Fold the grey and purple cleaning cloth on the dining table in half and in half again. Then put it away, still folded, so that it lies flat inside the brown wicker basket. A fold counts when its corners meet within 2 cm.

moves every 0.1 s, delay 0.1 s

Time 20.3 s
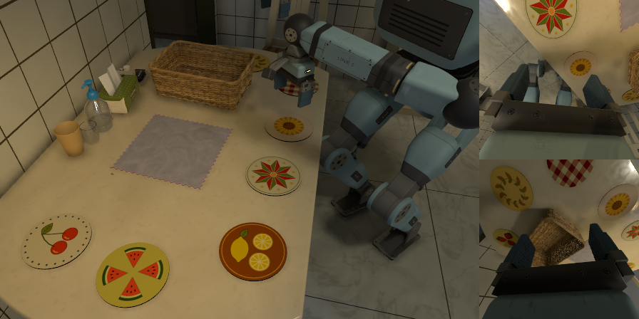C543 R534630580500600500552500415094e547604677 L537644468500600500448500585094e617610407

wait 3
R500499500e499505499 Le499502500
Re498508498 L500499500e499504500
Re498510498 Le499505500
Re497510498 Le499505500
Re497512497 Le499506500
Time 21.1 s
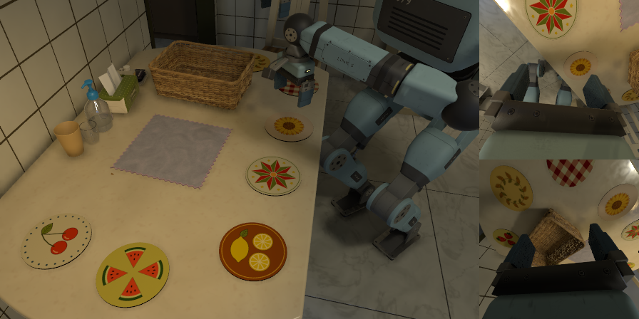C543 R534630580500600500552500415094e547606676 L537644468500600500448500585094e616612407

Re496515496 Le498507500
Re496516496 Le498507500
Re495518495 Le498509500
Re494518494 Le498509500
Re493519493 Le498510501
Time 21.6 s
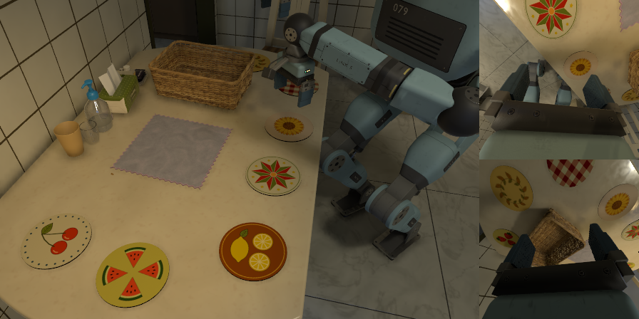C543 R534630580500600500552500415094e545614674 L537644468500600500448500585094e615616407

Re493519493 Le498509502
Re493519492 Le498509501
Re493520492 Le498510501
Re493516493 Le498510501
Re495509496 Le498509501
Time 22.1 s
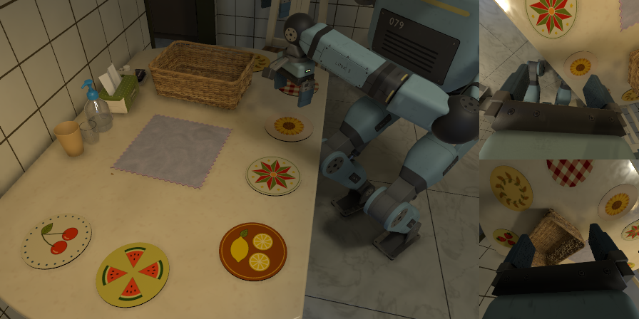C543 R534630580500600500552500415094e541625671 L537644468500600500448500585094e614621408

Re496504498 Le498509502
Re498502499 Le498508501
Re499501500 Le498508502
Re499501500 Le498508501
Re499501501 Le498507501
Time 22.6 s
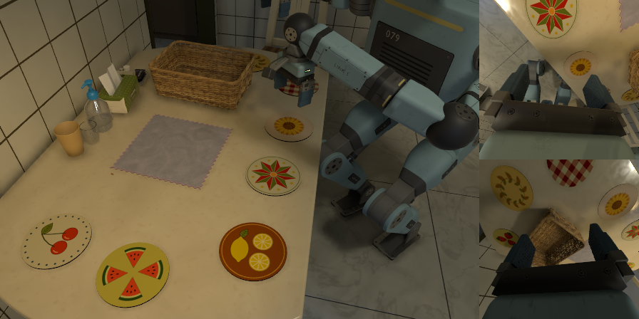C543 R534630580500600500552500415094e539628669 L537644468500600500448500585094e613626409

Re499501499 L500501500e498506501
Re501500500 Le499504500
R500501500e501500500 Le499504500
R500502500e501501500 L500501500e500502501
Le499502501
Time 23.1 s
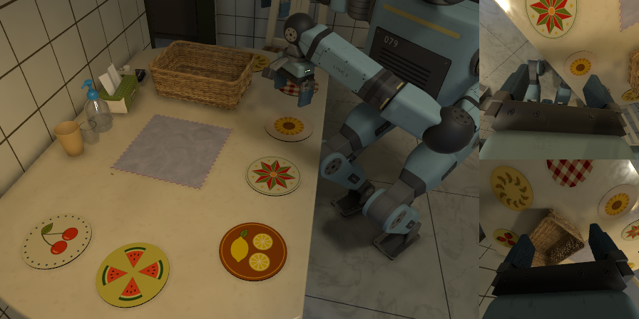C543 R534630580500600500552500415094e539628669 L537644468500600500448500585094e613629409

hold
hold
hold
hold
R492504488500508500460 L508495491e511486489
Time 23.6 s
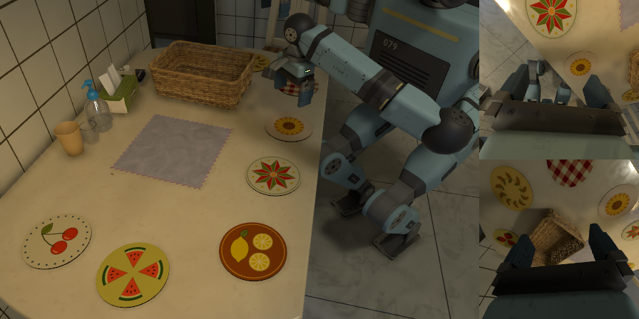C543 R534630580500600500552500414094e539628669 L537644468500600500448500585094e613629409

R484509477500515500460 L516489481e521473480
R481511471500518500460e484495479 L521485474e528466477
R481510472500519500471e486493480 L523484474e532464477
R481509472500519500500e486493478 L524483474e532465480
R480510471500519501500e487491478 L523484474e531474482
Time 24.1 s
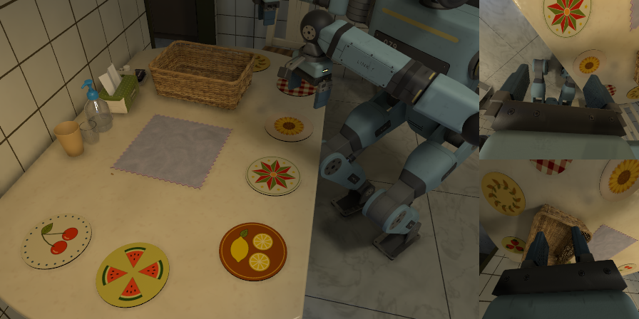C543 R525635567501600500525500403042e532627660 L547637456500600500448500585094e624616400

R479511471500519501500e487493477 L522485474
R480510471499519501500e487498476 L521486475
R480510471499519500500e487501475 L517488480
R480509471500518500500e487500474 L512491486e516492493
R480510472500518500500e488499474 L506495493e510490497
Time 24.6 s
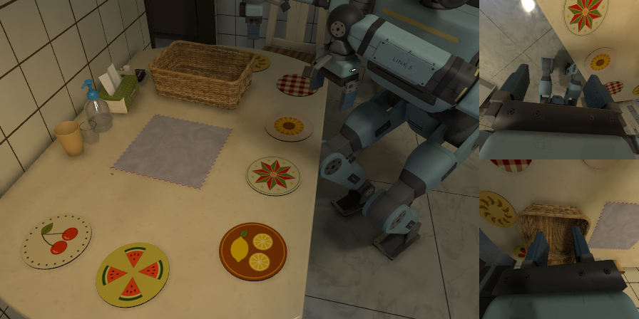C543 R513640551500600500489500401042e525625648 L558630444500600500448500585094e638608391

R480509472500519501500 Le503496499
R480509471500519501500 L500500500
R480509471499519500500
R480509471499519500500
R480509471500519501500
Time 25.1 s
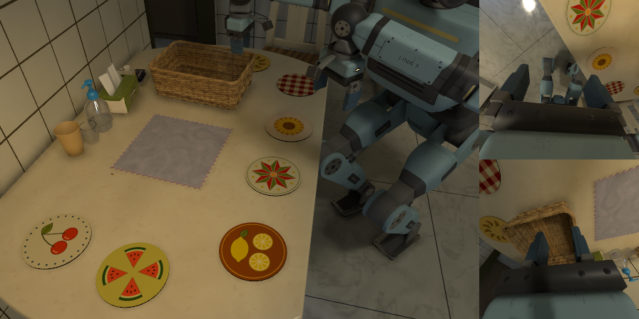C543 R502645536501600500454500411042e519625633 L559629442500600500448500585094e641606390

R480509471500518501500
R480508471500518500500
R480509472500519500500
R480510472499519501500
R480512472499519501500
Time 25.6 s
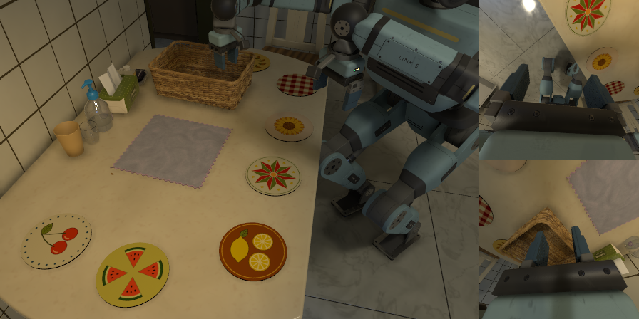C543 R491650520501600501426501433042e515626616 L559629443500600500448500585094e641606390

R481513472500519501500
R482515473500519501500
R482517474500518500500
R482520475500518500500
R483522476499519501500
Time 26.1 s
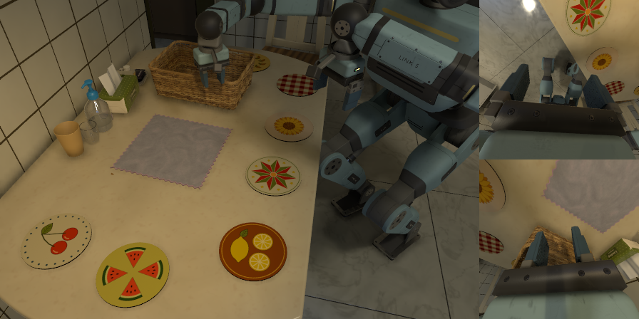C543 R480659506501600501407501463042e513628600 L559629443500600500448500585094e641606390

R485524478499519501500
R486525480500519500500
R486527481500519500500
R487529482500519501500
R489531484500519501500
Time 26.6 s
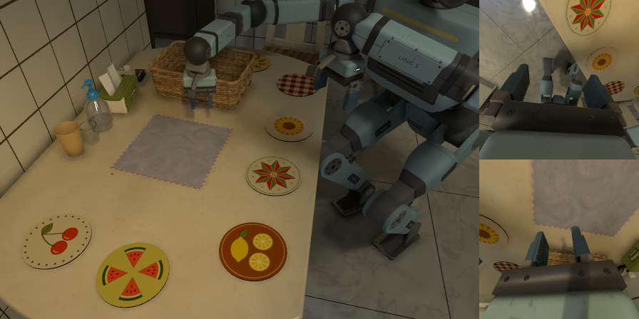C543 R472672494501600501400501499042e514633586 L559629442500600500448500585094e641606390

R491532486499518501500
R492532488499518501500
R493529490500516500500
R496517494500510500500
hold
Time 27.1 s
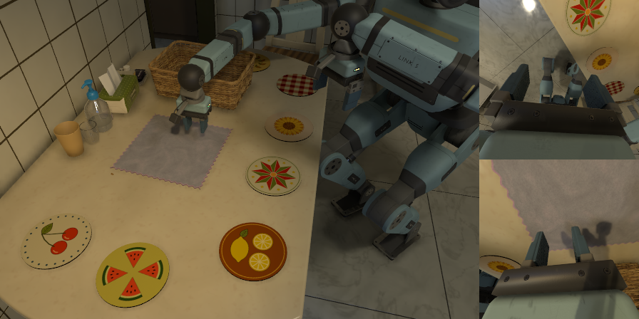C543 R467689488501600501405500530042e517641575 L558629442500600500448500585094e641606390

hold
hold
R500513500
R500525500
R500530500
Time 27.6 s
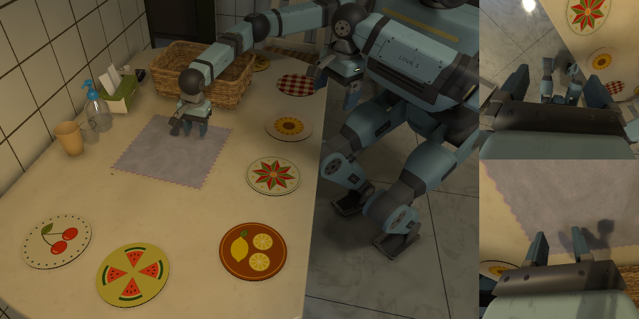C543 R467693488500600500405500532042e517642574 L559629443500600500448500585094e641606390

R500528499
R500523499
R500517500
R500508501
R500508501
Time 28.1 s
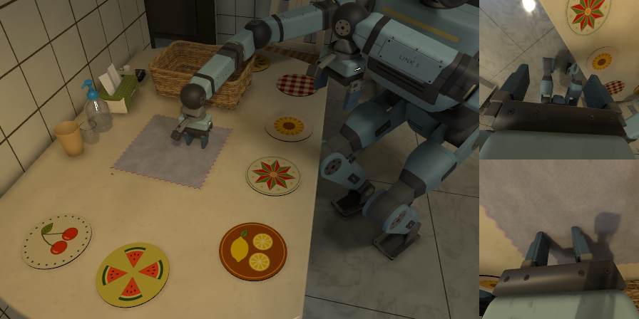C543 R468703487500600500405500532042e518648573 L559629443500600500448500585094e641606390

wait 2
R500506501
R501504501
R511503504
R523503507
R531504508
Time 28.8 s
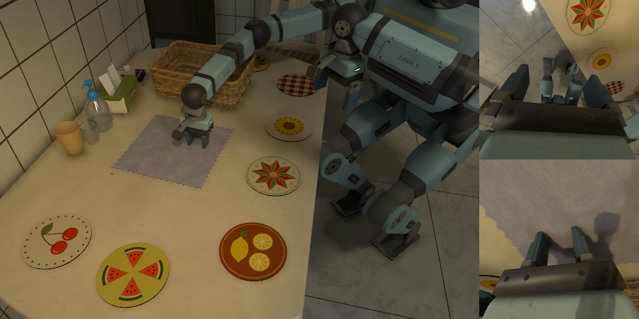C543 R469703488500600500405500532042e518648575 L559629442500600500448500585094e641606390

R534504509
R536503510
R535504510
R530504508
R523501506e498498510
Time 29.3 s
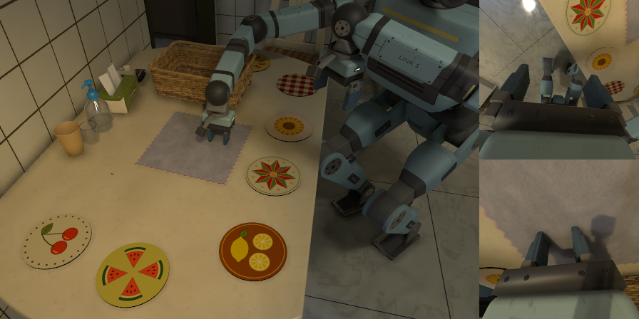C543 R487703492499600500405499532042e515649588 L559629443500600500448500585094e641606390

R511489503500500499500
R497476502498500500500
R478473502497500501500
R461479502497500501500
R451488502497500500500
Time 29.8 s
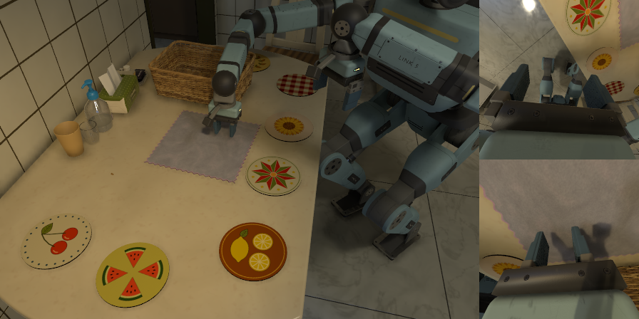C543 R489695494499600497405500532042e514645592 L559629443500600500448500585094e641606390

R449493502497500501500
R448494502497500502500
R448493502496500502500
R448494502496500501500
R450495503497500501500
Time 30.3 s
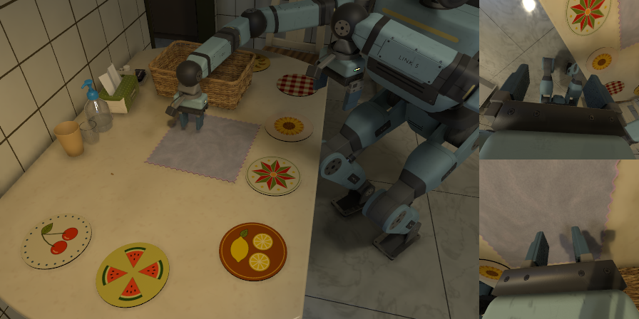C543 R461690495497600491405500532042e515643584 L559629443500600500448500585094e641606390

R456496502498500502500
R465496501498500502500
R480497500
hold
R499500500500500501500
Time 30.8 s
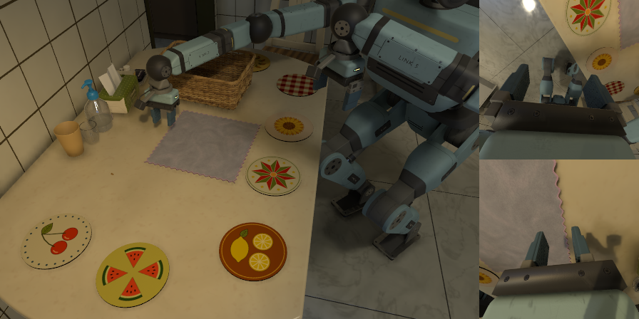C543 R440688497497599487405501532042e519640567 L559629442500600500448500585094e641606390

hold
R500503499
R500512499498500501500
R499522500496500501500
R498528501495500501500
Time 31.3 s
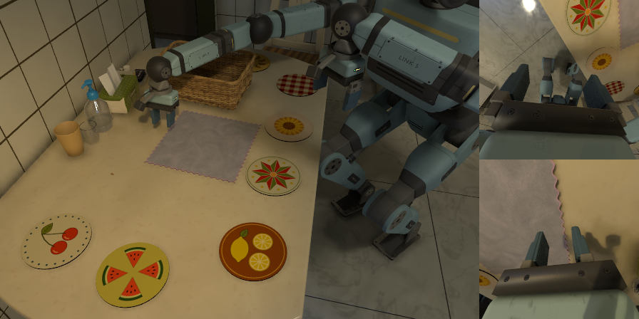C543 R440690496495599486405500531042e519641568 L559629442500600500448500585094e641606390

R498527499496500502500
R499522499
R499515500499500500500
R499508500
hold
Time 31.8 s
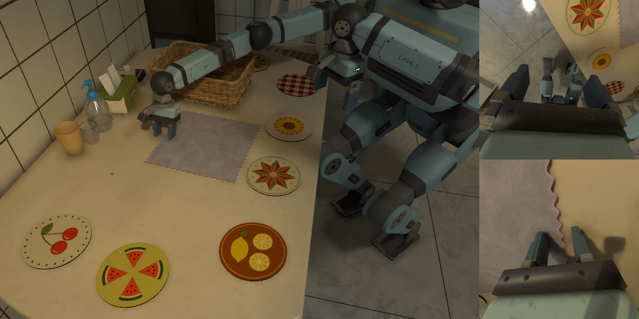C543 R439702496494598480405500531042e519648569 L559629443500600500448500585094e641606390

R500504500
hold
hold
R499504500500500501495
hold
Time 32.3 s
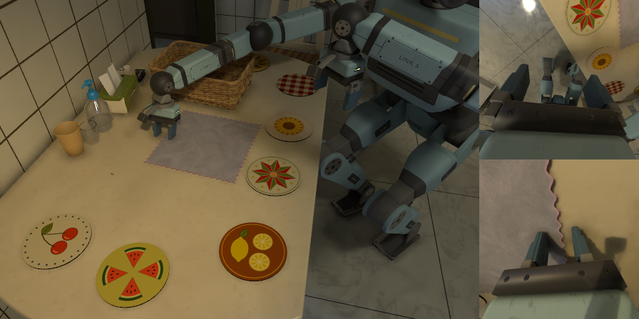C543 R439702496494598480405500532042e519648569 L559629443500600500448500585094e641606390

hold
R500504500500500500495
hold
R499504501500500500495
hold
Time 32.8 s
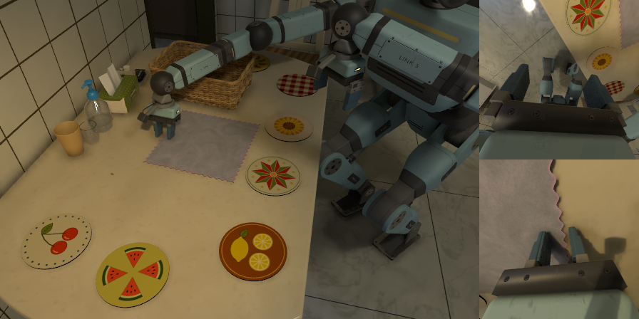C543 R440702496494598480405501532028e519648569 L559629443500600500448500585094e641606390

R499504500501500501495
hold
R499504500500500500495
hold
R499504500500500500495
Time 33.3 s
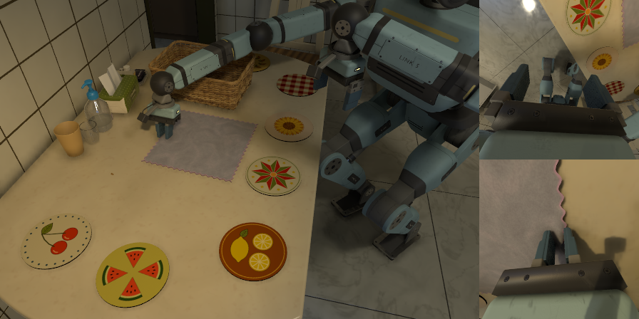C543 R439702497494598480405500532019e519648569 L559629443500600500448500585094e641606390

hold
R499504500500500501496
hold
R499504500500500500497
hold
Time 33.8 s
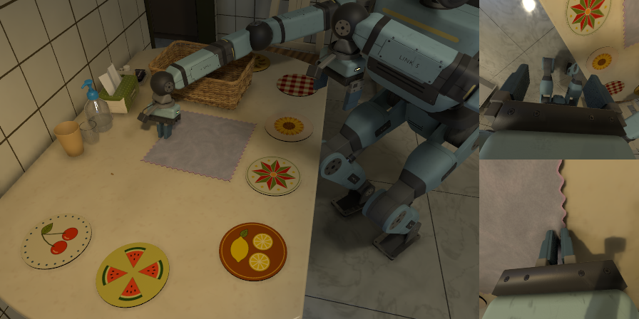C543 R439702496493598480405500532006e519648569 L559629443500600500448500585094e641606390

R500504500500500500497
hold
hold
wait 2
R507492498501500504505
R516480495503500509500
